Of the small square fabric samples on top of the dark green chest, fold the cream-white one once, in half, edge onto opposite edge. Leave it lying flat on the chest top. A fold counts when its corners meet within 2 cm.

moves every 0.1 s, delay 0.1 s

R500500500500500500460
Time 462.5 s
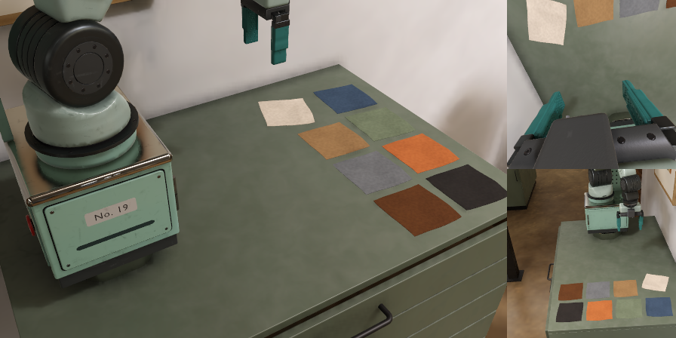C538 R506621495500600500549500413094e468505452

R500505505500496500460
R501514512500490500460
R502524519500483500460
R502531525500477500460
R502535530500474500469
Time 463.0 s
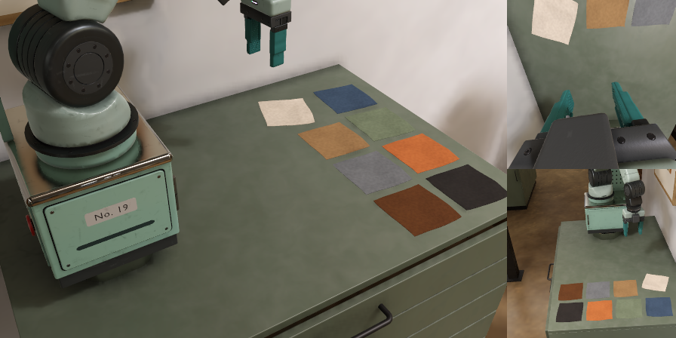C538 R506628501500600500564500423055e472508456

R502537531500473500500
R502537531501472500500
R502537531501472500500
R502537531501473500500
R502537531500472499500
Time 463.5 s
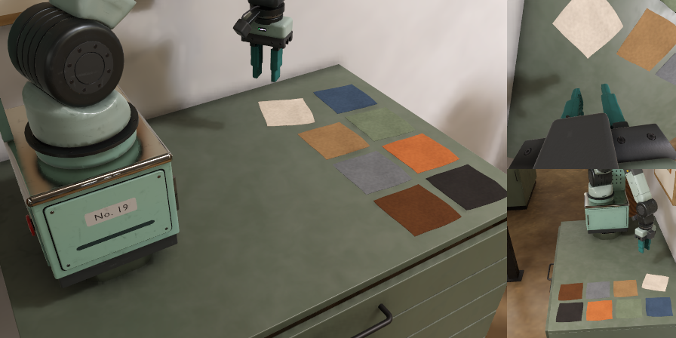C538 R508648518499600500593500464031e484524470

R503537531500472499500
R502537531500473500500
R502532527501477500500
R501524520501482500500
R501513512501490500500
